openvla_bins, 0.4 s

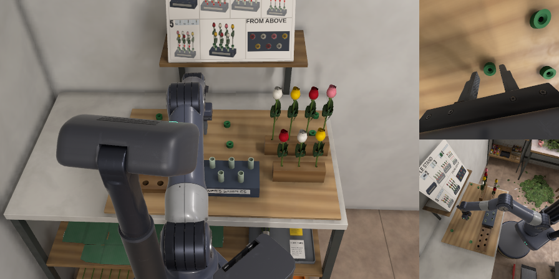R -42 -32 1659, 5 70 72, 100 1 -8, 42. Base. Camera 2014, -5 -69 -72

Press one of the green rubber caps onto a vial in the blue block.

129 132 132 128 128 128 97 128 128 128
